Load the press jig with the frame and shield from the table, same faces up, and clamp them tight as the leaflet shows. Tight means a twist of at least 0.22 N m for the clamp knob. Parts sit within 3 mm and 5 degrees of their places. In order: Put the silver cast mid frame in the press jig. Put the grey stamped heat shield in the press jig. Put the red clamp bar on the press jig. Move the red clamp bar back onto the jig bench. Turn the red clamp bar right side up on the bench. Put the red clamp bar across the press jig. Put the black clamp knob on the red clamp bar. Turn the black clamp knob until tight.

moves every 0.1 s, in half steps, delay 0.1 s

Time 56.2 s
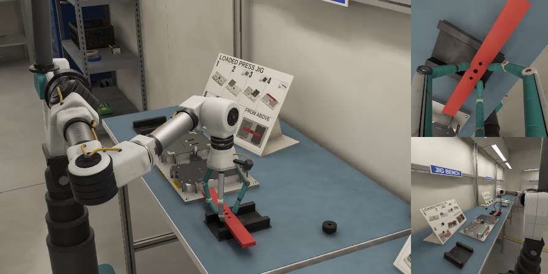C524 R509697572501600500407500462043t500469699i522515698m478514698e436637517

R498508499i499497502m497501502
Rt500498501i499497501
R498500501t500510498i490492497m511493497
Rt500521495i477485491m526484491
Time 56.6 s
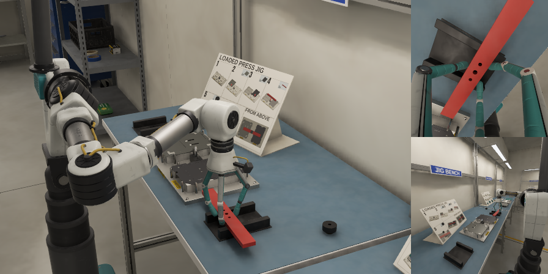C524 R509699571500600500407500462046t500467699i522514700m475515700e435637517

Rt500529491i468479485m534479485
Rt500529491i475480488m523481489
Rt500534490i485479492m514480493
Rt500530491i491478494m509479494
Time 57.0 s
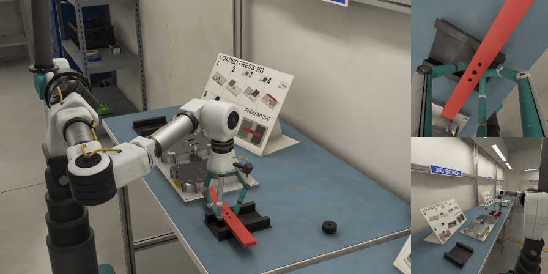C524 R509699571500600500407500462025t500469699i505512695m494512695e435637517

Ri493477494m508477494
Rt500528492i495477494m505478494
Rt500527493i498478496m502479496
Rt500527493i500479496m500479496
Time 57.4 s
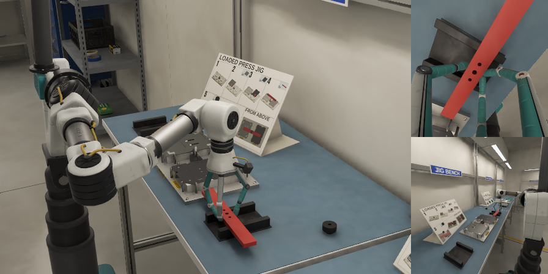C524 R509699571500600500407500462025t500468699i505511696m493511696e435637517

Rt500527493i501479497m499479497
Rt500527493i502479497m498480497
Rt500527493i504480497m497480497
Rt500526493
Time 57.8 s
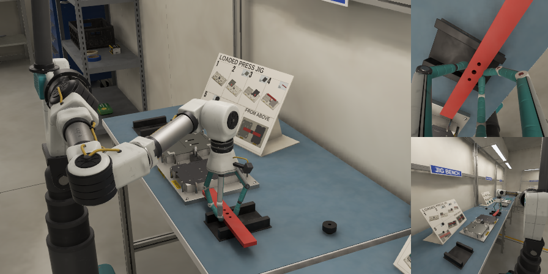C524 R509699571500600500407500462025t500467699i507510696m492510696e435637517

Ri504481497m497481497
hold
Rt500528492i503480497m498480497
hold
R499488502t500530491i502479496m499479496
R498470501
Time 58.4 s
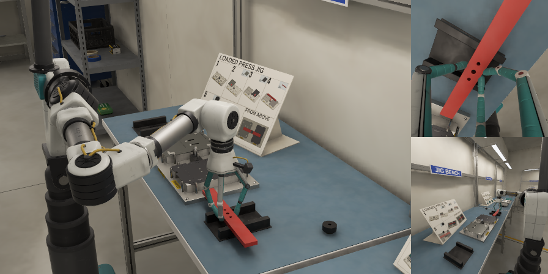C524 R509699571500600500407500462025t500466699i507509696m492509696e435637517

R499446504t500531491i501479496m499479496
R497422505t500532491
R492408523i500478495m500478495
R485400548t500533490
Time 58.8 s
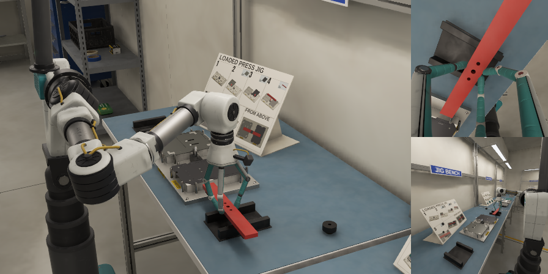C524 R509690572500600500407500462025t500466699i507509696m492509696e437636518

R477412579
R470438608500498500500
R464464627
R462484637
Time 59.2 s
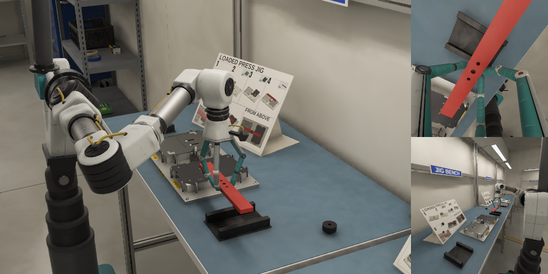C524 R506680586500600500408500462025t500466699i507509696m492508696e445629520

R461492641
R458496642e577438547
R458494642e577430553
R458496642e581426563
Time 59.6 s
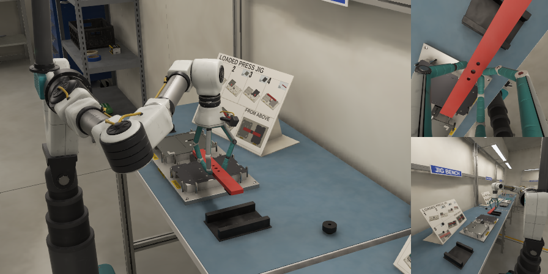C524 R500679607500600499408500461025t500466699i507509696m492508696e458619528

R461496641e582424573
R461496641e581424583
R461496641e581428594
R461494641502498501500e578428605
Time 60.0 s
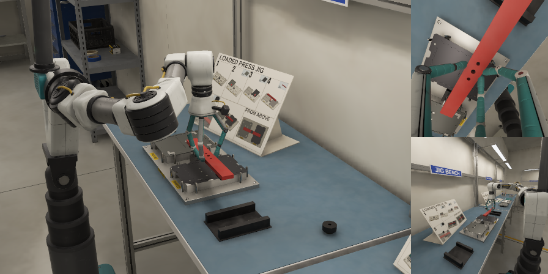C524 R495679628500600499408500462025t500466699i507509696m492508696e472606541

R461494641t500534490i500478496
R461496641
R461500632
R464504621i501479496m499479496e551464611
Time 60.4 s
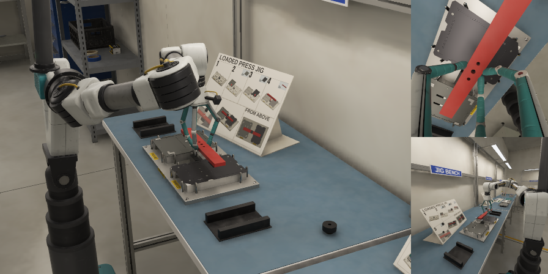C524 R489679649500600499408500461025t500466699i506509696m492508696e483596560

R470512600e540476591
R477522572t500533490i502480496m499480496e530492568
R484524543e519504538
R492518523t500532491i503480497
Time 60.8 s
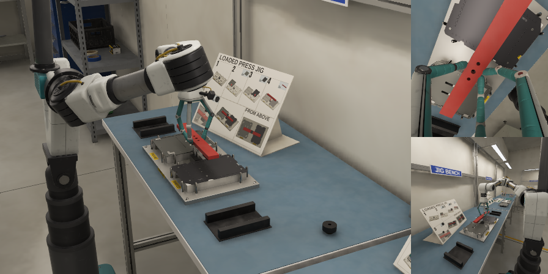C524 R486683663500600499408499461025t500466699i506509696m492509697e489593573

hold
Rt500531491m498481497
hold
hold
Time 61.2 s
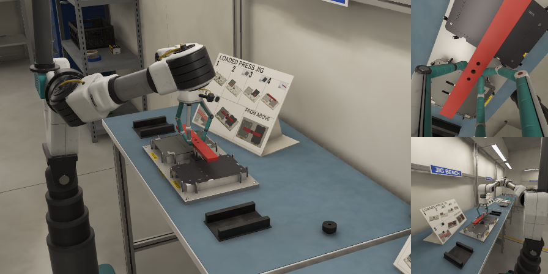C524 R486684664500600500408500461025t500466699i507509697m492509697e490593574

hold
hold
R496498501501498498500t500530492i503481497m498482497
R496502499
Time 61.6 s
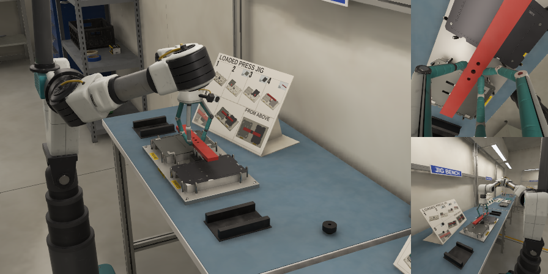C524 R486684664500600500408500461025t500466699i507509697m492509697e490593574

R494506498501496498500
R496508499
R496510501i504482497
R496510501t500529492m497482497
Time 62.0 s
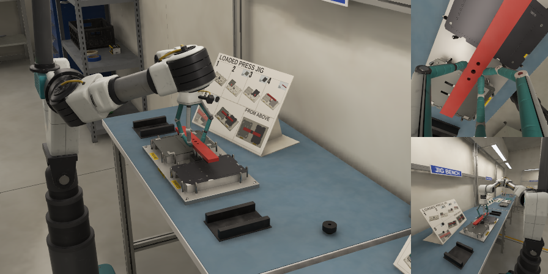C524 R485686663500600500409500459025t500466699i507509697m492509697e490594574

R498512501
R498512501t500530492
R498512501t500531491i503481497m498481496
R496512501
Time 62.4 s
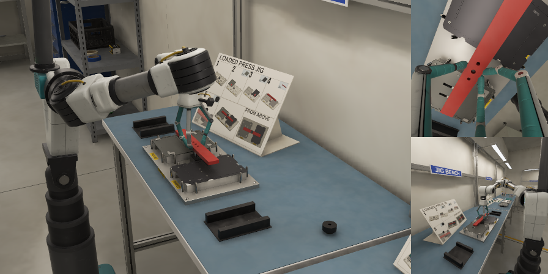C524 R485688663500600500409500459025t500466699i507509696m492509697e491595574

R496510501
R498510501
R498510501t500532490i502480496m499480496
R498512501
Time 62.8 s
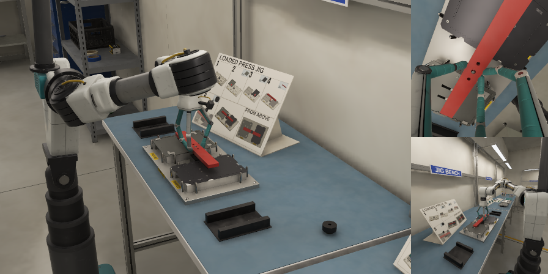C524 R485691663500600500409500459025t500466699i507509696m492509696e491597575

R498510501t500533490
R498508501i501479496m499479496
R498506501t500534490i500478496m500478496
R496506501
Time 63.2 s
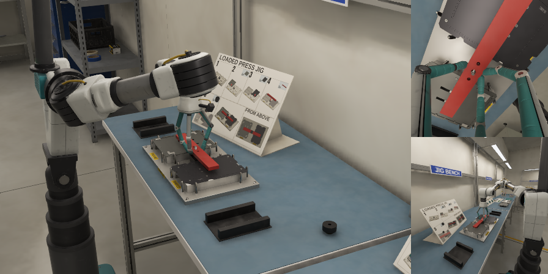C524 R485693663500600500409500459025t500466699i507509696m492508697e492598575

R496506501
R496504501t500533490i501479496m499479496
R498504499
Rt500532491i503480496m498481496
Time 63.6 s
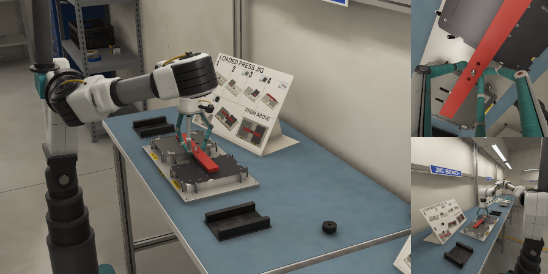C524 R485693663501600500409501459025t500466699i506509696m492508697e492598575

hold
R498496501
hold
hold
hold
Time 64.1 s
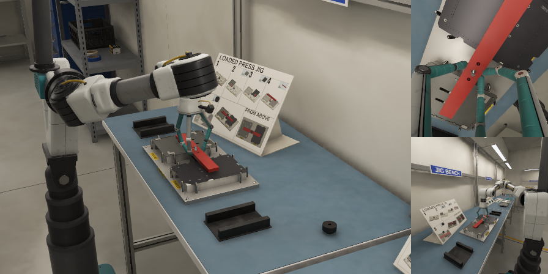C524 R485693663501600500409501459025t500466699i506509696m492508696e492599575

hold
hold
R496498501t500524494i498491498m503492498
Rt500508498i501495499m500495499
Rt500499500i501500500m499500500
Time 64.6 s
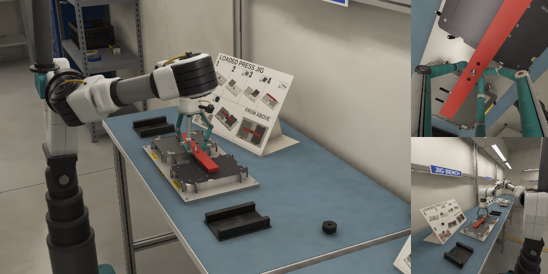C524 R485693663501600500409501459025t500466699i506510696m492510696e492598575

R498492499t500498500i502500500m498500500
R501472498t500499500i502500500m497500500
R506448493499502502500t500499500i503501500m497500500
R524432473499506502500t500495500i508503501m492503501
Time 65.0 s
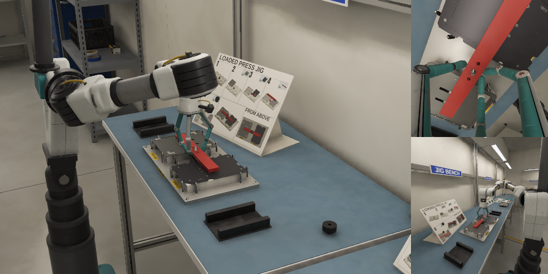C524 R485692663500600500409501459030t500463699i508511696m490511697e491597574

R546432450499512502500t500497500i513504502m488505502
R569448425498518499500t500494500i519507502m483507502e460506415
R584470408498522499500t500497501i515505502m486505502e459520413
R593486398498524499500t500499500e456530408
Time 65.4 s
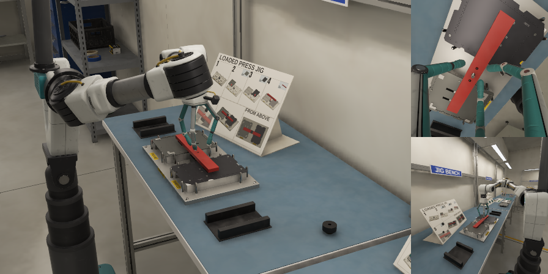C524 R493683656500600500406500465055t500458699i525516698m475516698e486597563

R598494394498524499500t500503500i504501501e456534414
R599496392498524499500t500504500
R599498392498524499500t500504500m499500500
R599498392498524499500t500504500
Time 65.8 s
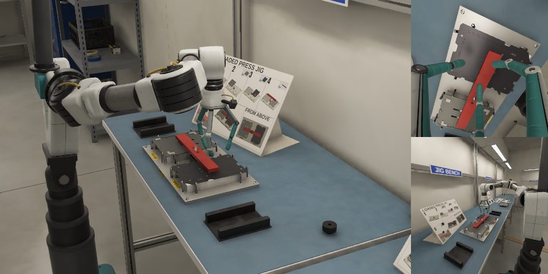C524 R508682640499600500403499477061t500460699i531518699m470518699e480602551

R599498392499524498500
R599498392499524498500e470528457
R599498392499524498500e476522467
R599496392498524499500e480516474
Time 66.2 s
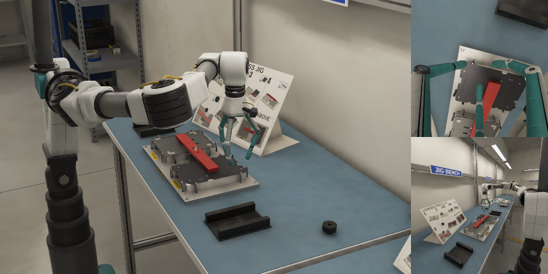C524 R523682623499600500401499489059t500463699i531518699m469518699e475607544

R599496392498524499500e486514482
R599496392499524498500
R599498392499526498500
R599498392499526498500
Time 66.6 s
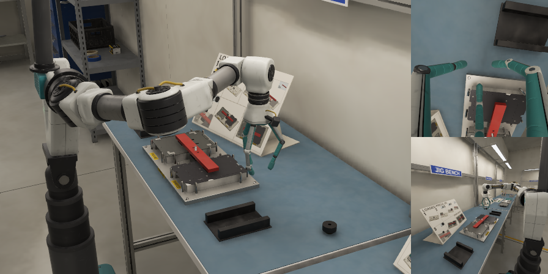C524 R537682609499600500400499500059t500464699i531518699m469518699e474609542

R598498394499524498500
R598496394499524498500e520498520
R599496392499524498500e526494527
R599496392499524498500e530492535
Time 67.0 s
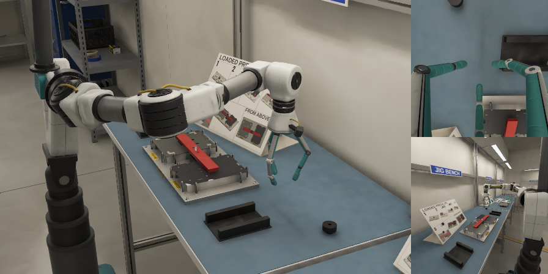C524 R554682590499600500401499515059t500464699i531518699m469518699e475609544

R599496392499524498500e540496546
R596504393499524498500e551498559
R593514398499524498500
R578534415499522498500
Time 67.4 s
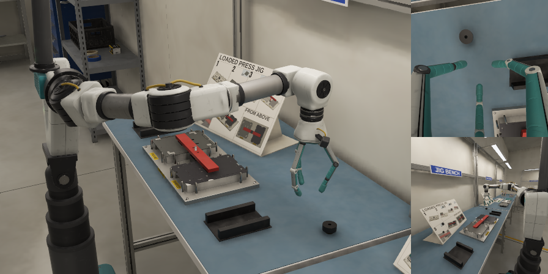C524 R570682573499600500404499528059t500464699i531518699m469518699e482609551

R558552437499520498500
R533562461499516498500
R513562481499514498500
R504544493
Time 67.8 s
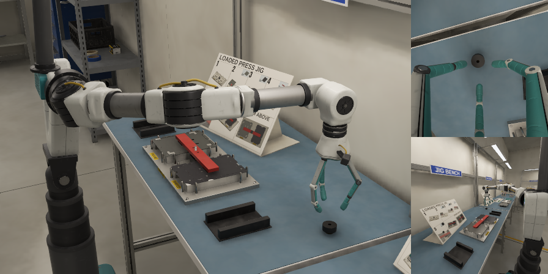C524 R580690563499600500407499537059t500464699i531518699m469518699e487613558

hold
hold
hold
hold
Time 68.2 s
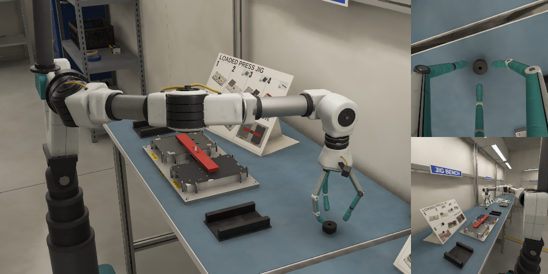C524 R580695563500600500408500540059t500464699i531518699m469518699e487614558

hold
hold
R493496502
R491496502
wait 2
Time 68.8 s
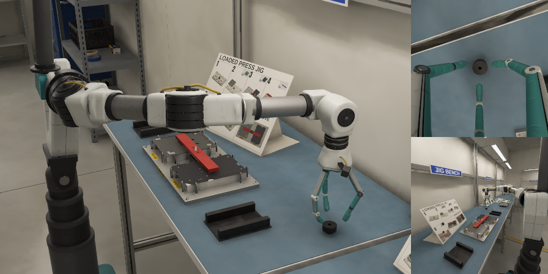C524 R580695563500600500408500540059t500464699i531518699m469518699e487614557

hold
hold
R495518503
R495538503
R495552503e513524514
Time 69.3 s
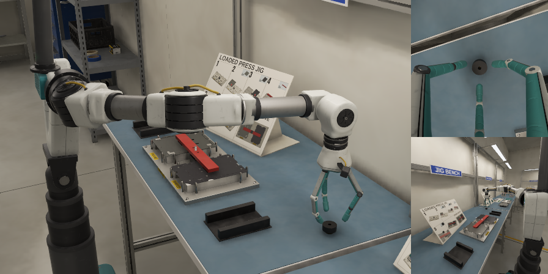C524 R580697563500600500408500540059t500464699i531518699m469518699e487615557

R495552503t500502500i498499500m502499500e511520513
R495536503t500508500i493496500m507496500
Rt500512500i490494500m510494500
R496508501t500512500i490494500m510494500
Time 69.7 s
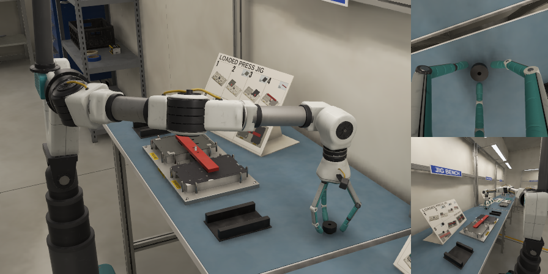C524 R580704563500600500408500540044t500471699i525514699m475514699e487617558

Rt500502499i497498499m503498499
R496498501t500507498i490494497m510494497
Rt500513496i483490494m517490494
Rt500517496i480488493m521488493
Rt500510498i487492496m514493496
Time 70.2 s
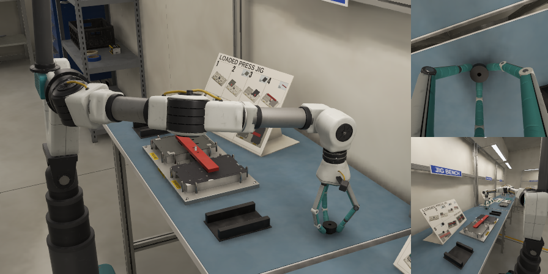C524 R580705563500600500408500540032t500477698i519511698m480511698e487617558

R495492503
R496476501m513492496
R496454501i486493496
R496426501500494500500
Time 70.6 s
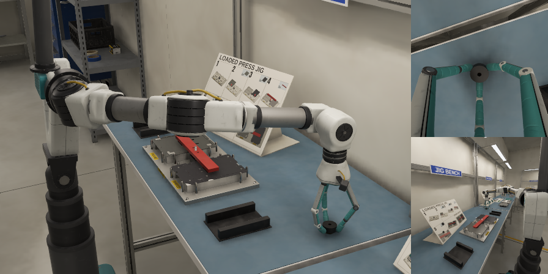C524 R580703563500600500408500540032t500477699i519511699m481511699e487616557

R493402504500486500500
R481384518500470500500
R466378535498456499500e481454485
R440400563500446500500
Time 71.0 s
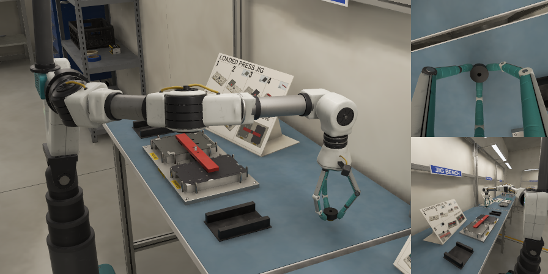C524 R579690564500600500405500532032t500477699i519511699m480511699e485611555

R417432586498442499500
R402464605500440500500
R394484613499440502500t500511497i486491495m515492495
R390490618499440502500t500512496i484490494m517491494e468506463
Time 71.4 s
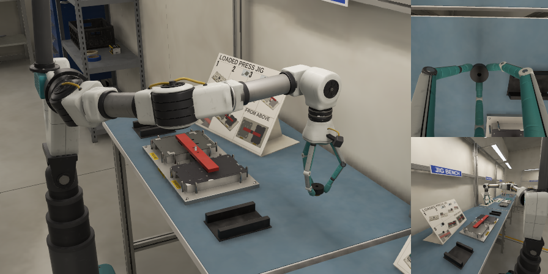C524 R568679576501600499400501502032t500478699i519511699m480511699e478609547

R390494618499440502500t500514496i482489494m519490494e476502473
R390496620501440502500t500515496i481489493m520489493e480498480
R390498618501440502500
R390498618501440502500t500514496i480488493
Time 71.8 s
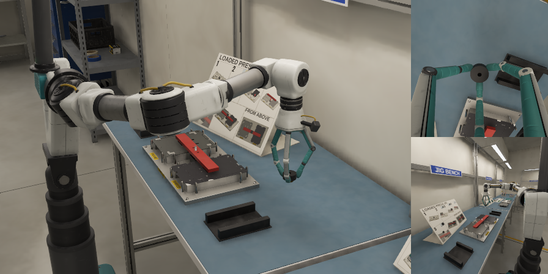C524 R552679594501600499404500471031t500478698i519511699m481511699e474609543

R390496618501440502500
R390496618501440502500e506494508
R390498618501440502500t500509498i487492496m514492496e512490516
R390498618502440501500t500510497i486492495m515492495e513480520
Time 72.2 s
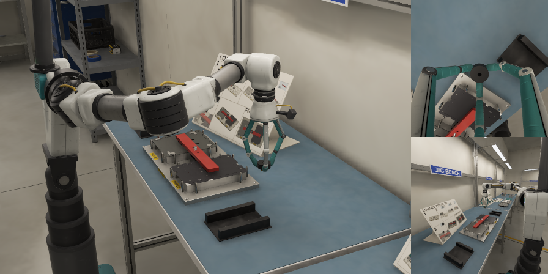C524 R536679612500600499418500443031t500478698i519511699m481511699e475608544

R390498618502440501500t500512497i483490495m517491495
R392496618502438501500t500510497i485492495m515492495
R391498616499440502500
R393498617499440502500t500512497i483490494m517490494e535474555
